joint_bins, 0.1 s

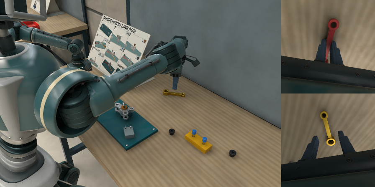R joints 99 18 -123 47 -62 74 90, 624 -212 69, 0 0 -100, -92 -38 0, 48. L joints 87 53 -103 113 82 -76 130, 409 218 16, 0 0 -100, -93 36 0, 11. Torso joints 389. Base. Camera -222 -638 687, 65 49 -59, 60 -80 -1

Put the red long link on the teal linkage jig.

128 128 128 128 128 128 128 111 131 128 131 130 132 123 130 0 128 128 128 128
